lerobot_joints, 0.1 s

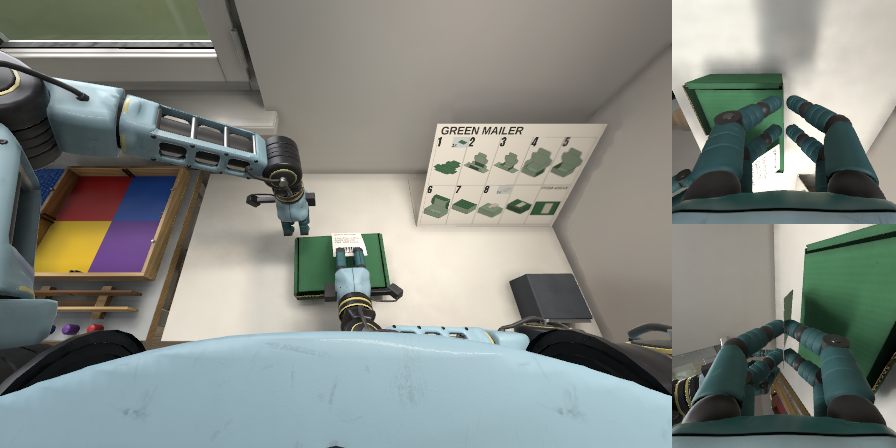R joints 10 28 -87 129 -49 -92 -101, 316 -26 948, 87 4 -50, -50 -3 -87, 0, tips 18 -5 131, 19 6 131, -19 5 130, -19 -6 130. L joints 101 27 -126 108 -90 57 81, 405 93 927, 0 -1 -100, 100 4 0, 4, tips 19 10 131, 19 -10 131, -19 -10 131, -19 10 131. Torso joints 792. Base. Head 0 62. Camera 117 1 1473, 47 0 -88, 0 -100 0
{"right_j1.pos": 9.7, "right_j2.pos": 28.2, "right_j3.pos": -87.0, "right_j4.pos": 128.7, "right_j5.pos": -48.8, "right_j6.pos": -92.3, "right_j7.pos": -101.1, "right_grip.pos": 0, "right_thumb_x.pos": 18.5, "right_thumb_y.pos": -5.4, "right_thumb_z.pos": 130.9, "right_index_x.pos": 18.6, "right_index_y.pos": 6.2, "right_index_z.pos": 130.8, "right_middle_x.pos": -18.6, "right_middle_y.pos": 5.4, "right_middle_z.pos": 130.2, "right_ring_x.pos": -18.6, "right_ring_y.pos": -6.4, "right_ring_z.pos": 130.4, "left_j1.pos": 100.6, "left_j2.pos": 26.7, "left_j3.pos": -125.8, "left_j4.pos": 108.1, "left_j5.pos": -90.2, "left_j6.pos": 57.5, "left_j7.pos": 80.9, "left_grip.pos": 3, "left_thumb_x.pos": 18.9, "left_thumb_y.pos": 10.1, "left_thumb_z.pos": 131.1, "left_index_x.pos": 18.6, "left_index_y.pos": -9.8, "left_index_z.pos": 131.0, "left_middle_x.pos": -18.6, "left_middle_y.pos": -10.0, "left_middle_z.pos": 131.1, "left_ring_x.pos": -18.6, "left_ring_y.pos": 10.1, "left_ring_z.pos": 130.9, "t1.pos": 791.8, "forward.pos": 0.0, "left.pos": 0.0, "turn_left.pos": 0.0, "pan.pos": -0.1, "tilt.pos": 62.0}

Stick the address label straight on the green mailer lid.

{"right_j1.pos": 8.5, "right_j2.pos": 28.4, "right_j3.pos": -88.2, "right_j4.pos": 123.5, "right_j5.pos": -50.6, "right_j6.pos": -89.4, "right_j7.pos": -96.3, "right_grip.pos": 0, "right_thumb_x.pos": 18.5, "right_thumb_y.pos": 1.7, "right_thumb_z.pos": 127.8, "right_index_x.pos": 18.6, "right_index_y.pos": -6.2, "right_index_z.pos": 124.7, "right_middle_x.pos": -18.6, "right_middle_y.pos": -5.7, "right_middle_z.pos": 124.5, "right_ring_x.pos": -18.6, "right_ring_y.pos": 5.4, "right_ring_z.pos": 124.6, "left_j1.pos": 97.9, "left_j2.pos": 18.2, "left_j3.pos": -123.1, "left_j4.pos": 104.4, "left_j5.pos": -90.0, "left_j6.pos": 58.3, "left_j7.pos": 86.9, "left_grip.pos": 4, "left_thumb_x.pos": 18.9, "left_thumb_y.pos": 9.5, "left_thumb_z.pos": 130.9, "left_index_x.pos": 18.6, "left_index_y.pos": -9.9, "left_index_z.pos": 131.1, "left_middle_x.pos": -18.6, "left_middle_y.pos": -10.3, "left_middle_z.pos": 131.2, "left_ring_x.pos": -18.6, "left_ring_y.pos": 10.1, "left_ring_z.pos": 131.0, "t1.pos": 791.8, "forward.pos": -0.1, "left.pos": -0.1, "turn_left.pos": 0.0, "pan.pos": 0.0, "tilt.pos": 62.0}
